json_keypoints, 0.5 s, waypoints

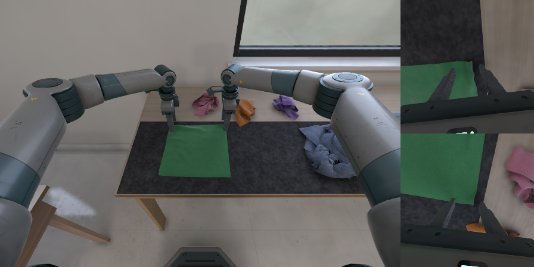R 719 -123 38, 0 0 -100, 100 0 0, 64. L 715 137 36, 0 0 -100, 100 0 0, 64. Base. Head 0 49. Camera 136 0 631, 66 0 -76, 0 -100 0
{"right": {"points": [719.3, -123.1, 157.5, 677.2, -122.7, 37.6, 761.0, -122.6, 37.5]}, "left": {"points": [715.2, 136.9, 155.7, 756.6, 137.2, 35.6, 672.9, 136.8, 35.9]}, "base": [0.0, 0.0, 0.000], "head": [0.000, 0.851]}

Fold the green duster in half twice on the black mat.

{"right": {"points": [726.4, -123.0, 178.1, 684.2, -122.8, 58.2, 767.9, -122.6, 57.9]}, "left": {"points": [720.5, 136.3, 174.9, 761.9, 136.8, 54.7, 678.2, 136.4, 55.0]}}
